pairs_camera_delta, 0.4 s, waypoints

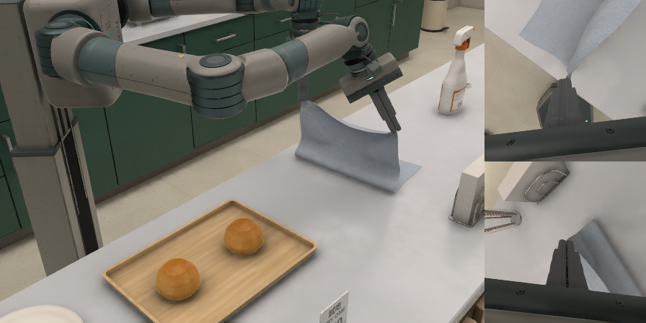R 358 -84 1207, 52 73 45, -86 46 24, 0. L 164 -178 1375, 4 87 49, 2 49 -87, 0. Camera 703, -4 -87 -49

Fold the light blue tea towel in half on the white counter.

R: position x=-43 y=+35 z=-33 rotation rx=+0.0 ry=-0.2 rz=+0.3 grip=-1 | L: position x=-44 y=+35 z=-34 rotation rx=-0.1 ry=-0.1 rz=+0.1
